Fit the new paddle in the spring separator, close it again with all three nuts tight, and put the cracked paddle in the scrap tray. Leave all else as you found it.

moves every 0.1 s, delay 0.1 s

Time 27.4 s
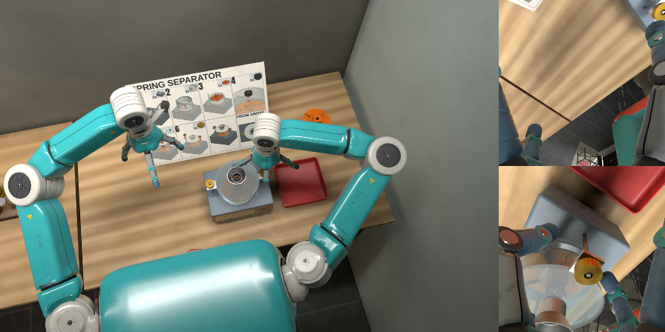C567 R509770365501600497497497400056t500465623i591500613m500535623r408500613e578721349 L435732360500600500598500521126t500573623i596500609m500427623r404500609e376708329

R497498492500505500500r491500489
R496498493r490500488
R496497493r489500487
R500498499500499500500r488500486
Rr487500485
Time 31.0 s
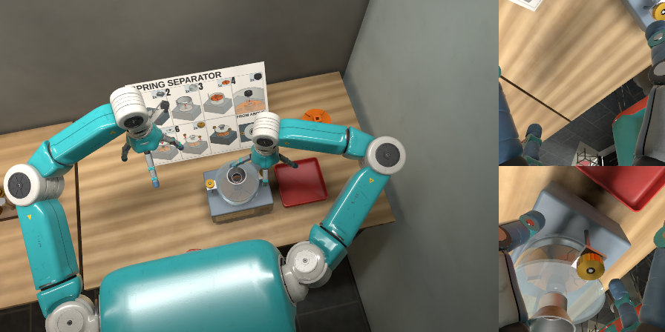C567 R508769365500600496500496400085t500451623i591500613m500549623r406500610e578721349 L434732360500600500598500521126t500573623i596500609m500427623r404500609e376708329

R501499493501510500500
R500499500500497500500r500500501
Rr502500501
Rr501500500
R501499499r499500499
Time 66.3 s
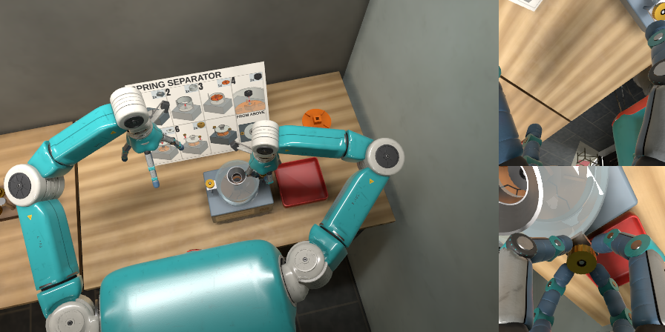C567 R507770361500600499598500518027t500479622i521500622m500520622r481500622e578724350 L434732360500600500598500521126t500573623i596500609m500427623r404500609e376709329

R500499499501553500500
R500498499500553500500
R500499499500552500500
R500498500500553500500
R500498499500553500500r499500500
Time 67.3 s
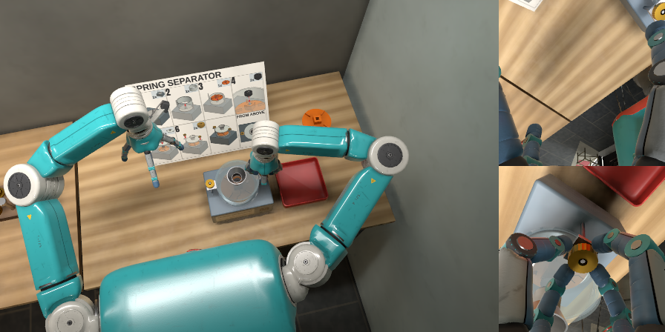C567 R507770361499600500480500402028t500479622i522500622m500521622r480500622e579718348 L434732360500600500598500521126t500573623i596500609m500427623r404500609e376708329

R500499499500552500500t500498501i502500501r497500501
R501499499500552500500m500502501e499492497
R501498499500551500500t500498500
R500498499500543500500
R500499499500531500500t500499500m500501500
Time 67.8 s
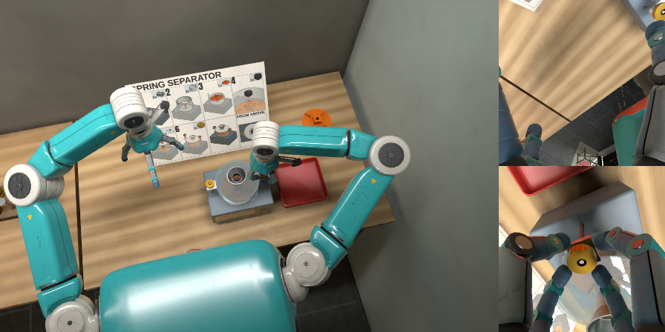C567 R507770361500600500412500452033t500477623i524500623m500523623r477500623e579715347 L434732360500600500598500521126t500573623i596500609m500427623r404500609e376709329

R500499499500517500500
Rr499500500
hold
R500498499500500500500
hold
Rt500503500i496500500m500497500r504500500
Rt500510500m500491500r509500500
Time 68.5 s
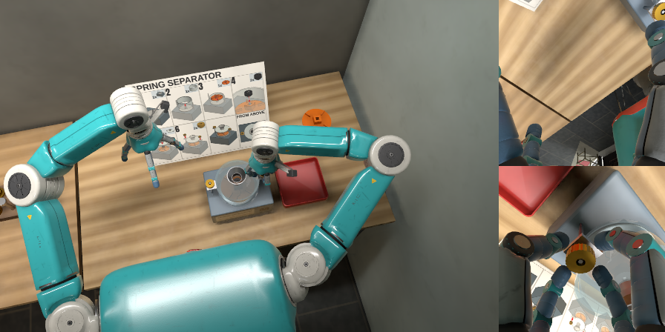C567 R507770361500600500402500480035t500476623i524500623m500524623r476500623e578714347 L434732360500600500598500521126t500573623i596500609m500427623r404500609e376709329

Rt500507500i495500500m500496500r504500500
Ri495500500m500495500r505500500
R500499499t500499500i495500500m500496500r499500500
Rt500502500i499500500m500499500r501500500
Rt500508496i491500495m500491495r510500495
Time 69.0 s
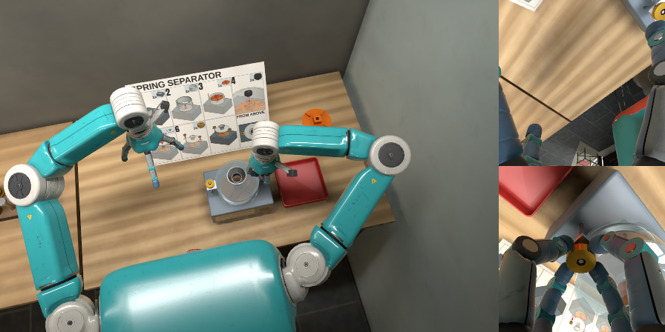C567 R507770361500600500402500480024t500481624i518500623m500518623r480500623e578714347 L434732360500600500598500521126t500573623i596500609m500427623r404500609e376709329

Rt500514493i484500491m500484491r518500491
Rt500514493r518500491
hold
Rt500512494r516500492
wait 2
R500498499500492500500
R500498499500483500500
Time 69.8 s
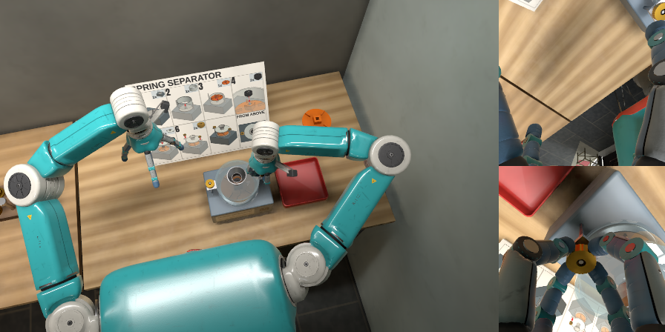C567 R507770361500600500402500479021t500482623i517500622m500517622r482500622e578714347 L434732360500600500598500521126t500573623i596500609m500427623r404500609e376709329

R500498499500474500500
R500498500500466500500
R500498500500457500500
R500498500501452500500e500503501
R500498500501450500500t500514493i483499491m500482491r518499491
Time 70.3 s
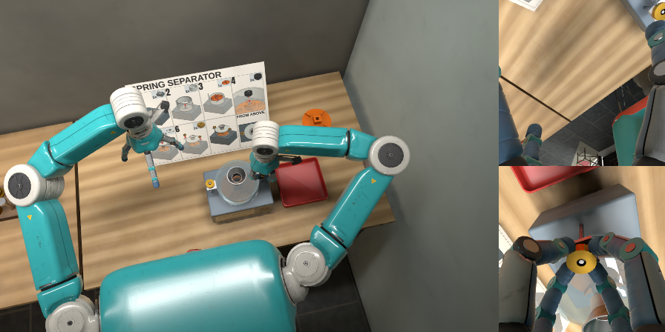C567 R507770361500600500433500426021t500483623i517500622m500517622r483500622e579717348 L434732360500600500598500521126t500573623i596500609m500427623r404500609e376708329

R499498499500449500500t500513494i484499492m500483492r517499492
R499498500500449500500t500514493i482499490m500481490r519499490
R499498500500448500500t500516491i480499488m500479488r521499488
R499498499500448500500t500517491i478499488m500478487r522499488e500502501
R499498499500448500500i478499488
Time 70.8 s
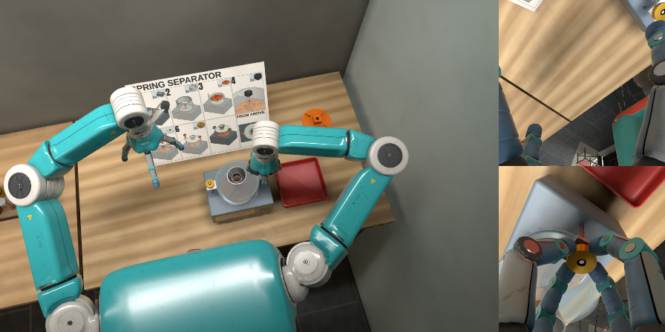C567 R507770361500600500520500402020t500483623i517500622m500517622r483500622e578719349 L435732360500600500598500521126t500573623i596500609m500427623r404500609e376709329

R499498499500448501500i479499488r522499488
R499498499500449501500
R499498499500449500500
R499497499500449500500
R499497499500448500500
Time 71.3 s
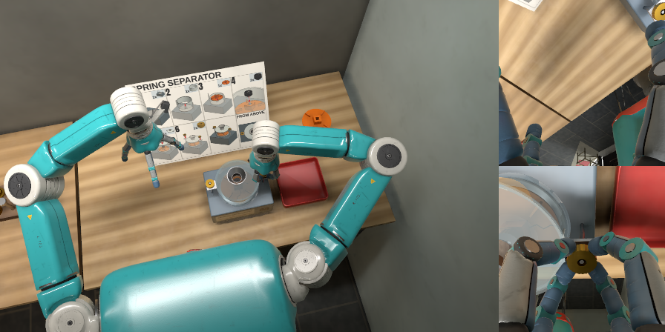C567 R507770361500600499592500460020t500483623i517500622m500517622r483500622e578722350 L435732360500600500598500521126t500573623i596500609m500427623r404500609e376709329

R499497499500448500500e499504502
R499497499500448500500
R499497499500448501500
R499497499500449501500e499503501
R499497499500449500500
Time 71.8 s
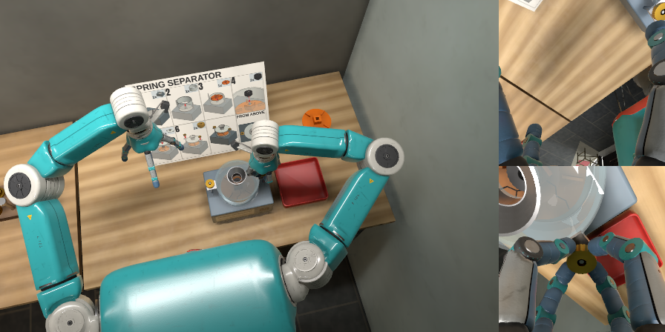C567 R507770361500600499590500543020t500483623i517500622m500517622r483500623e578725350 L434732360500600500598500521126t500573623i596500609m500427623r404500609e376709329

R499497499501448500500
R499497499500448500500t500516491i479499488r523499486
R499497499500448500500
R499497499500449500500
R499497499500449501500e499504501
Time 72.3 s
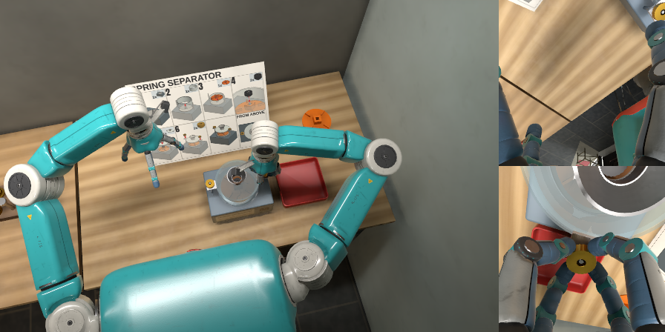C567 R507770361501600500507500600020t500483623i516500622m500517622r483500623e577729352 L435732360500600500598500521126t500573623i596500609m500427623r404500609e376708329

R499497499500449501500
R500497499500449500500
R500497499500450500500
R500497499500458500500
R500497499501468500500e500501500
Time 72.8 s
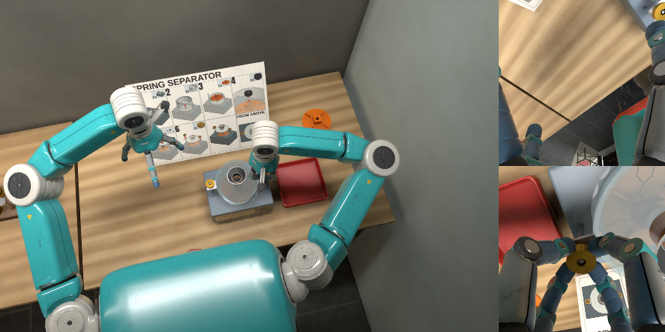C567 R507770361500600500425501566020t500483623i517500622m500517622r483500623e577732352 L434732360500600500598500521126t500573623i596500609m500427623r404500609e376708329

R500497499501482500500
hold
hold
hold
hold
R500499499
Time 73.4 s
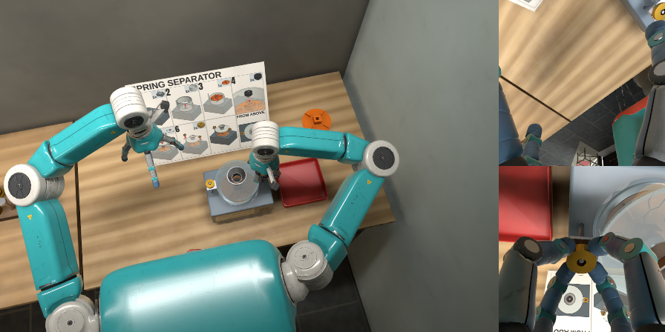C567 R507770361500600501412500548021t500482623i517500623m500517623r482500623e577732352 L434732360500600500598500521126t500573623i596500609m500427623r404500609e376709329

Ri479499488r522499487
R500498499
hold
Rt500510495i487499494m500486493r514499493
Rt500502499i498500499m500497499r503500499
Rt500499500i501500500m500501500r499500500
Rt500498500i502500500m500502500r498500500
Rt500497500i503500500m500503500r497500500
Rt500496500i504500500m500504500r496500500
hold
Rm500503500
Rt500499500i502500500m500502500r498500500
Rt500499500m500502500
hold
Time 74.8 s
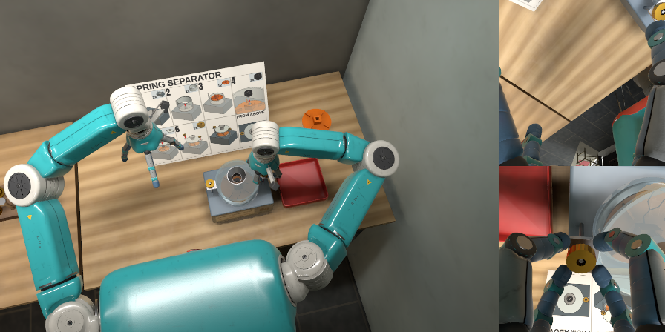C567 R507770361500600501412500548034t500476623i523500623m500523623r476500623e577732352 L434732360500600500598500521126t500573623i596500609m500427623r404500609e376709329

hold
R500498499500504500500
R500498499500515500500i501500500
R500497499500528500500
R500498500500541500500
R500499500500550500500
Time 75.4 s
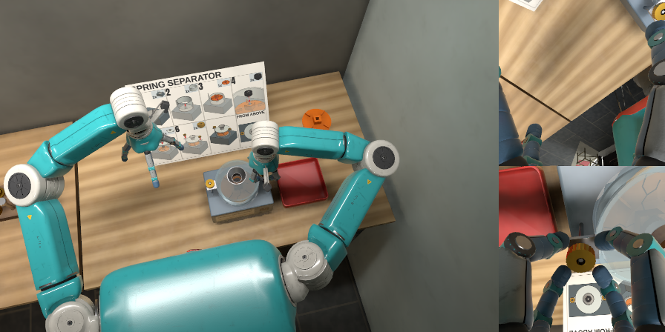C567 R507769361501600500437500578035t500476623i524500623m500524623r476500623e577730352 L434732360500600500598500521126t500573623i596500609m500427623r404500609e376709329

R500499499500553500500
R500499499500553500500e502493498
R500499499500553500500
R500499499500554500500
R501498499500554500500
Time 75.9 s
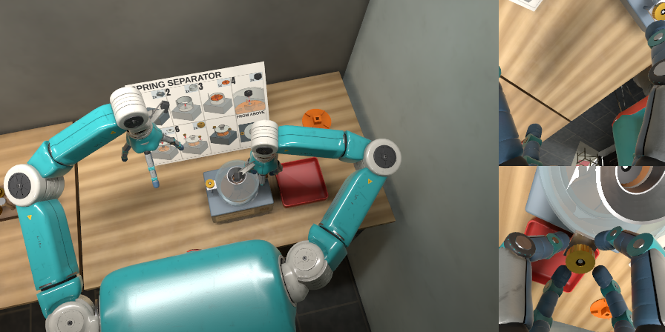C567 R507769361501600499530500595035t500476623i524500623m500524623r476500623e577727351 L434732360500600500598500521126t500573623i596500609m500427623r404500609e376709329

R501498499501553500500e502492497
R500498499501553500500
R500498499500554500500
R500499499500554501500
R500499499500554500500
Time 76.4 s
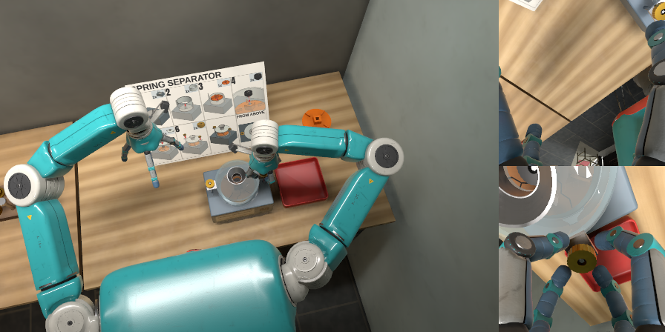C567 R507769361500600500596500527035t500476623i524500623m500524623r476500623e578724350 L434732360500600500598500521126t500573623i596500609m500427623r404500609e376709329

R500499499500554500500e500493498
R500499499500554500500
R500499499500553500500
R500499499500553500500
R500498499500554500500e501491497
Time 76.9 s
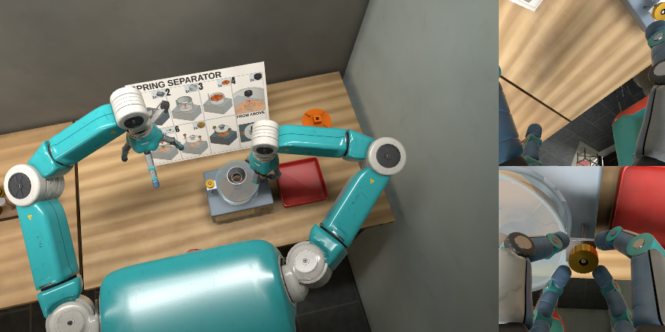C567 R507769361500600499581500442035t500476623i524500623m500524623r476500623e578722349 L434732360500600500598500521126t500573623i596500609m500427623r404500609e376709329

R500498499501554500500
R500499499500553500500
R500499500500553500500
R500499500500553500500
R500498499500553500500
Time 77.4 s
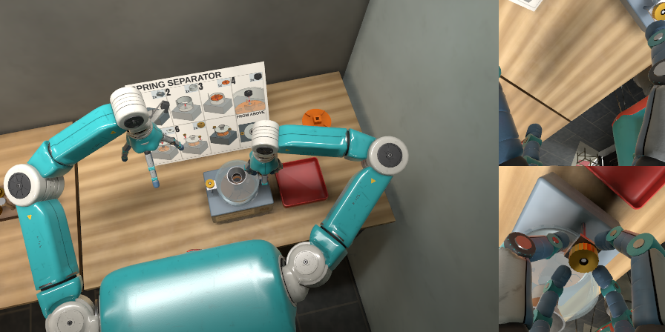C567 R507770362499600500486500401035t500476623i524500623m500524623r476500623e578718348 L434732360500600500598500521126t500573623i596500609m500427623r404500609e376708329

R501498499500554500500
R501499499500553500500e500492497
R500499499500553500500
R499498499500549500500
R500499499500540500500
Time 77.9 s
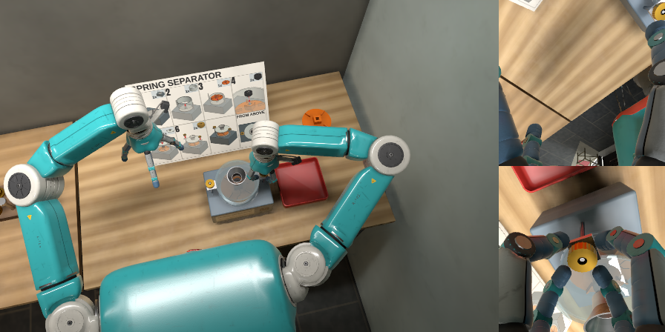C567 R507769361500600501414500449035t500476623i524500623m500524623r476500623e578715347 L434732360500600500598500521126t500573623i596500609m500427623r404500609e376709329

R500499499500527500500
R500499499500514500500
hold
hold
Rt500503500i498500500m500498500r502500500
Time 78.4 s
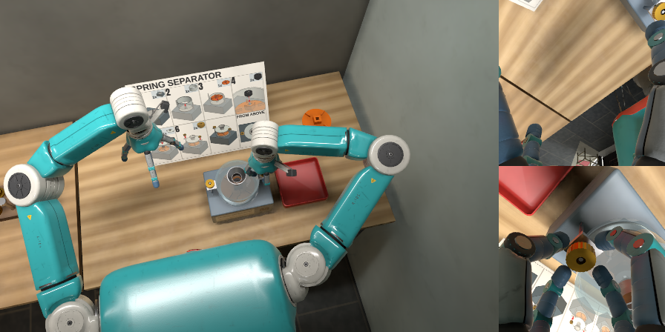C567 R507770361500600500402500480035t500476623i524500623m500524623r476500623e578714347 L434732360500600500598500521126t500573623i596500609m500427623r404500609e376708329

Rt500505500i490500500m500496500r505500500
Rt500505500m500496500
Rt500505500i495500500m500496500r505500500
Rt500500499i500500499m500496500r505500500
Rt500500499i501500499m500496500r505500500
Rm500495500r500500499
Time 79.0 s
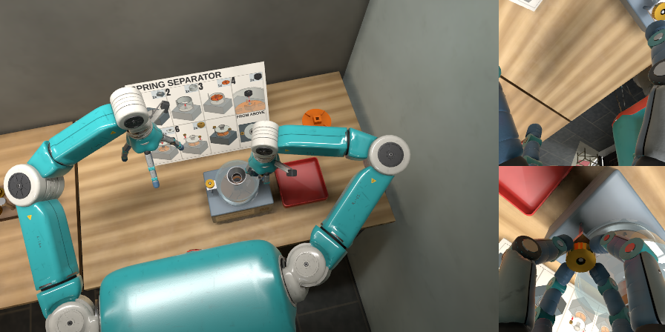C567 R507770361500600500402500480026t500480623i519500623m500519623r482500624e578714347 L434732360500600500598500521126t500573623i596500609m500427623r404500609e376709329

Rt500507498i490500497m500494497r507500497
Rt500513495i482500492m500487493r515500492
Rt500514494i481500491m500485491r517500491
Rm500486492
hold
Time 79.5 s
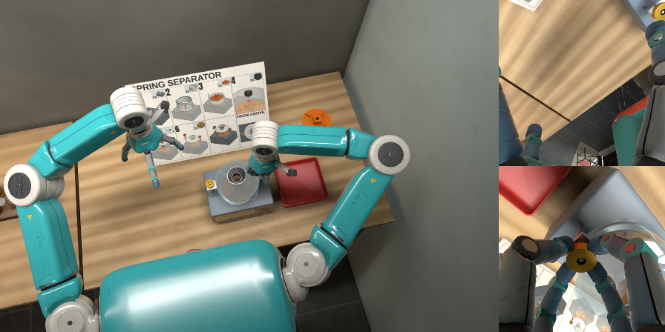C567 R507770361500600500402500480021t500481623i518500623m500516622r483500622e578714347 L434732360500600500598500521126t500573623i596500609m500427623r404500609e376709329

Ri482500491m500486492r516500492
Rt500513494i481500490m500485492r517500491
hold
Rt500514493m500484491r518500490
R500498499500494500500i480500489
R500498499500485500500i479500489r519500490
R500498499500476500500t500515493m500483491
R500498499500467500500i479500488m501483490r520500489
R501498499500459500500t500515492i478500488m501482490
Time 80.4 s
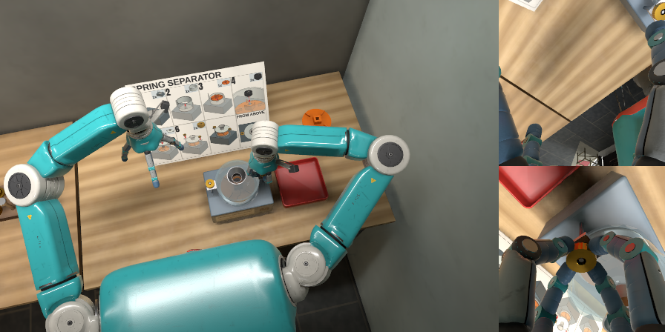C567 R507770361500600500411500455021t500482623i518500623m500516622r484500622e578716348 L434732360500600500598500521126t500573623i596500609m500427623r404500609e376708329

R501498499500453500500e501502500
R501498499500450500500t500516492i477500487m501481489r521500488
R500498500500449500500
R500498500500448501500m501480488r522500487
R500497500500449501500t500516491i476500486m501479488
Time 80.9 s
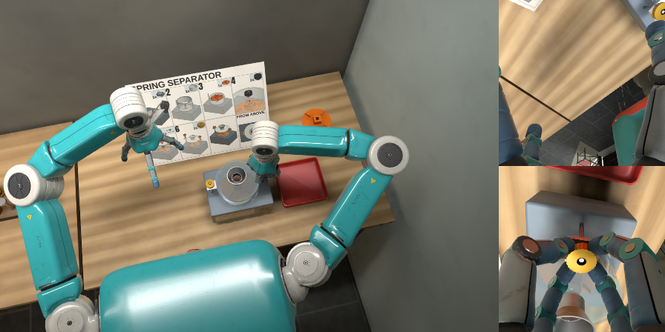C567 R507770361500600500470500405020t500482623i517500623m500516622r484500622e578717348 L434732360500600500598500521126t500573623i596500609m500427623r404500609e376708329

R500497500500449500500
R500498500501448500500e499502501
R500497500501448500500
R500497500500448500500
R499497500500449500500
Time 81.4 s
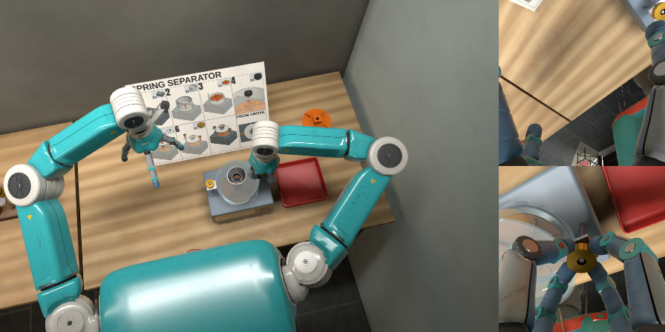C567 R507770361500600500568500426020t500482623i517500623m500516622r484500622e578721349 L434732360500600500598500521126t500573623i596500609m500427623r404500609e376708329

R499497500500449501500
R499497500500448501500
R499497500500449500500e500502501
R499497500500448500500
R498497500500449500500
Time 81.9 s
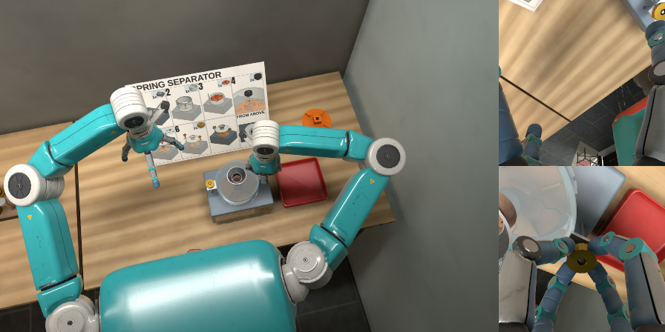C567 R507770361500600499599500512020t500482622i517500623m500516622r484500622e578723350 L435732360500600500598500521126t500573623i596500609m500427623r404500609e376709329

R498498500500449501500t500516492i476501486m501479487r522501487
R498498499500448501500
R499497499500448500500
R499497499500449500500
R499497499500448500500e499502501
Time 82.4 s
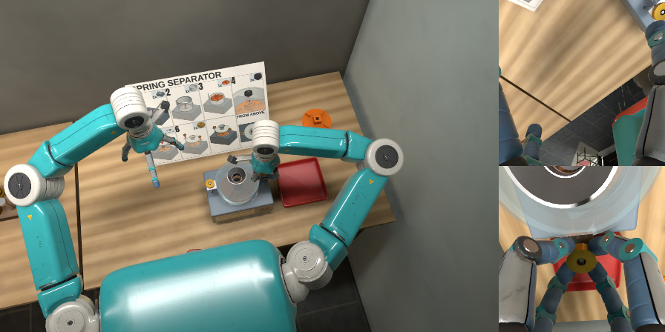C567 R507769361501600499548500588020t500482623i517500623m500516622r483500622e578727351 L435732360500600500598500521126t500573623i596500609m500427623r404500609e376708329

R499497499500448501500
R499497499500449500500
R499497499500449500500i477501486m501480488r522501487
R499497498500448500500
R499497498500448500500
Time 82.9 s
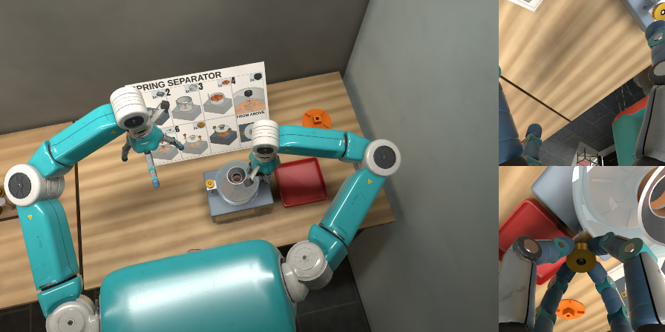C567 R507769361501600500456501590020t500482623i517500623m500516622r483500622e577730352 L434732360500600500598500521126t500573623i596500609m500427623r404500609e376709329

R500497498500456500500i476501486m501480488r522501487e499503501
R500496498500466500500i476501486m501480488r522501487
R500497498501480500500i476501486m501480488r522501487
R500497499501492500500i476501486m501480488r522501487
Ri476501486m501480488r522501487
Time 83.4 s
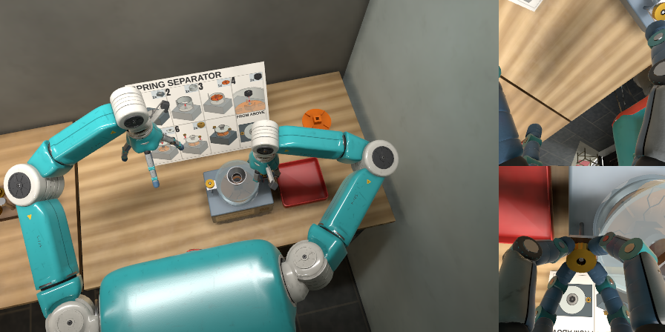C567 R507769361501600500412500548020t500482623i517500623m500516622r483500622e577732352 L434732360500600500598500521126t500573623i596500609m500427623r404500609e376708329

Ri476501486m501480488r522501487
Ri476501486m501480488r522501487
Ri476501486m501480488r522501487
Ri476501486m501480488r522501487
Ri476501486m501480488r522501487
Ri476501486m501480488r522501487
R500496499i476501486m501480488r522501487
R500495499i476501486m501480488r522502487
Ri476502486m501480488r522502487
R500495499i476502486m502480488r522502487
Ri476502486m502480488r522502487
Ri476502486m502480488r522502487
Rt500517491i476502485m502480488r522502487
Ri476502485m502480488r522502487
Ri476502485m502480488r522502487
Ri476502485m502480488r522502487
R500498499i476502485m502480488r522502487
Ri476502485m502480488r522502487
Ri476502486m502480489r522502488
R500498499i476502486m502480488r522502487
Rt500516491i477502486m502481489r521502488
Rt500508496i488501494m501490495r511501495
Rt500499500i500500501m500500501r501500500
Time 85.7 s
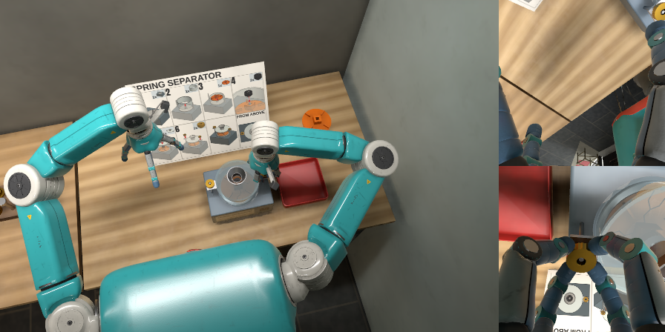C567 R507769361501600501412500548021t500481623i518500623m500516622r483500623e577732352 L434732360500600500598500521126t500573623i596500609m500427623r404500609e376708329

Rt500498500i501500500m500502500r498500500
Rt500498500i502500500m500503500r497500500
Rt500497499i503500499m500504499r497500499
Rt500497500i504500500r497500500
Rm500503500r497500500
Rm500503501r497500500
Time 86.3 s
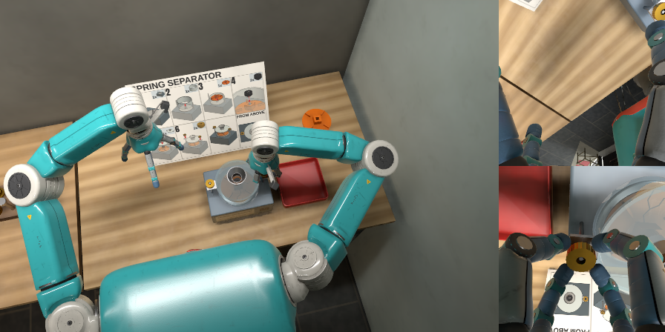C567 R507769361501600501412500547032t500477623i523500623m500522622r478500623e577732352 L434732360500600500598500521126t500573623i596500609m500427623r404500609e376708329

Rt500499500i502500500m500503501
Rr498500500
R500498499500507500500
R500496498500519500500
R500496499500533500500
R501497499500544501500
R501499499500551501500
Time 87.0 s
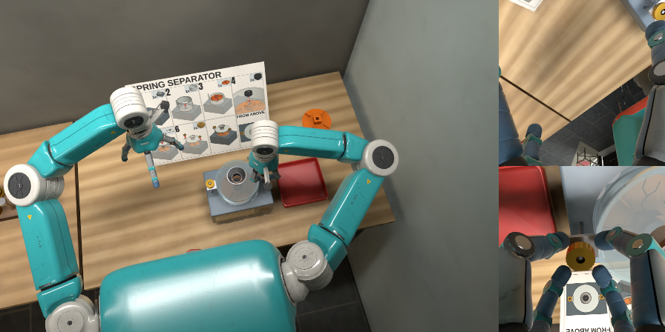C567 R507768361501600500434500575034t500476623i524500623m500523623r476500623e577730352 L434732360500600500598500521126t500573623i596500609m500427623r404500609e376708329

R500499499500553500500
R500499499500553500500e500491498
R500498499500554500500
R501499499500553500500
R501499499500553500500
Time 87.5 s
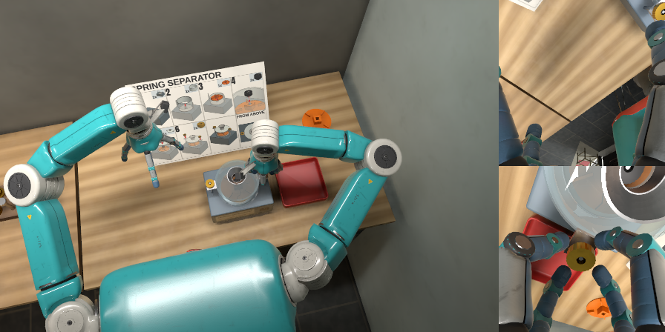C567 R507768361500600500526500597034t500476623i524500623m500523623r476500623e578727351 L434732360500600500598500521126t500573623i596500609m500427623r404500609e376709329

R500499499500554500500
R500499499500554500500
R500499499500554500500e502491497
R500499499501554500500
R500499499501553500500
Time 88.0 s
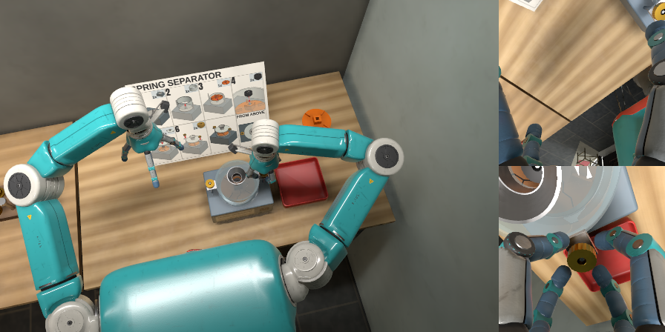C567 R507769361500600499595500530034t500476623i524500623m500523623r476500623e578723350 L434732360500600500598500521126t500573623i596500609m500427623r404500609e376708329

R500499499500553500500
R500498500500554500500
R500498500500553500500
R500499499500553500500e501492497
R500499499500553500500
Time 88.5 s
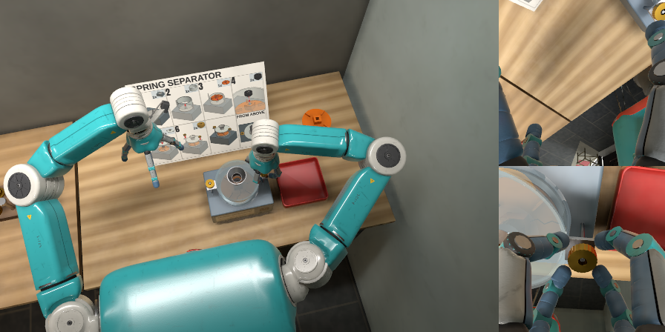C567 R507769361500600499578500437034t500476623i524500623m500523623r476500623e578720349 L434732360500600500598500521126t500573623i596500609m500427623r404500609e376709329

R500499499500554500500
R500500499500554500500
R500500498500554500500
R500499499500553500500
R500499499500553500500
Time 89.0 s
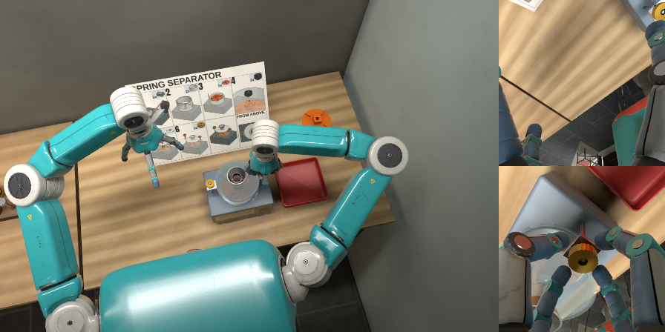C567 R507769361499600500489500401034t500476623i524500623m500523623r476500623e578718348 L434732360500600500598500521126t500573623i596500609m500427623r404500609e376709329

R501499500500553500500e500492497
R501499499500554499500
R500498499500554500500
R499499499500547500500
R500499499500536500500
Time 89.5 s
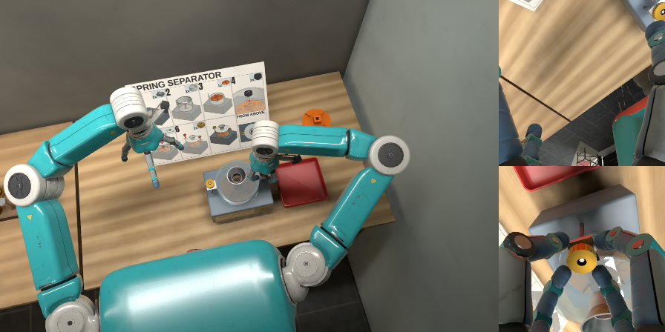C567 R507769361500600500411500453034t500476623i524500623m500523623r476500623e578715347 L434732360500600500598500521126t500573623i596500609m500427623r404500609e376709329

R500499499500523500500
R500498499500510500500
hold
hold
Rt500501500i499500500
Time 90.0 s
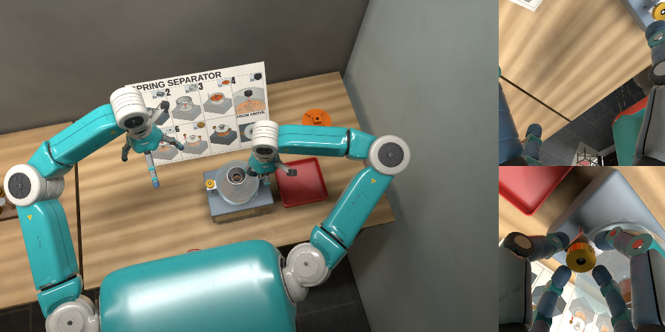C567 R507769361500600500402500480034t500476623i524500623m500523623r476500623e578714347 L434732360500600500598500521126t500573623i596500609m500427623r404500609e376709329

R501500499t500505500i495500500m500496500r508500500
Rr509500500
R500500499t500505500i495500500m500495500r504500500
Rt500505500i495500500m500495500r502500500
Rt500500499i495500500m500495500r499500500
Rt500503498i495500498m500497498r505500498
